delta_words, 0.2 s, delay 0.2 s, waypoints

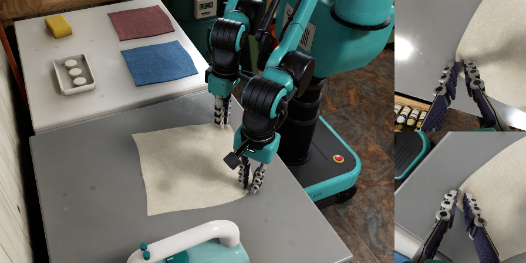R 74 726 777, 0 100 0, -51 0 -86, 13. L 128 726 566, 0 100 0, -86 0 51, 13. Camera 746, 1 70 71, 100 -1 0

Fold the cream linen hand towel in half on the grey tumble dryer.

R left 3 down 3 near 5 tipaway 0 close 13 L left 4 down 4 away 2 cw 1 close 13
